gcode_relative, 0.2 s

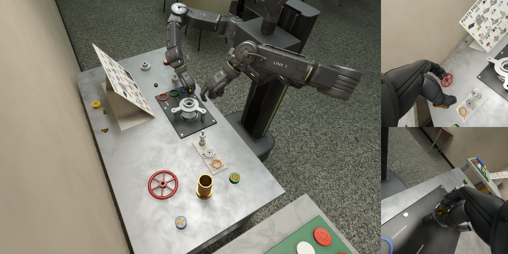R 420 -83 111, 0 0 -100, -20 98 0, 10, tips 11 27 104, 21 49 105, 6 50 105, -8 35 48, -18 35 43. L 473 192 336, 0 0 -100, -98 19 0, 50, tips 13 -8 105, 20 -71 105, 5 -71 105, -8 -34 56, -18 -33 51. Base. Camera 831 656 916, -29 -52 -80, -87 49 0

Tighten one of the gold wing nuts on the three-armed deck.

T1 G91 G1 X0.2 Y-0.3 Z-0.1 A-0.1 B0.0 C-7.9 S0.0
T1 M100 (thumb) 1.2 3.7 -1.3
T1 M100 (index) -0.3 -1.0 0.0
T1 M100 (middle) -0.5 -2.0 -0.6
T2 G91 G1 X0.0 Y0.0 Z0.0 A0.0 B0.0 C0.0 S50.0
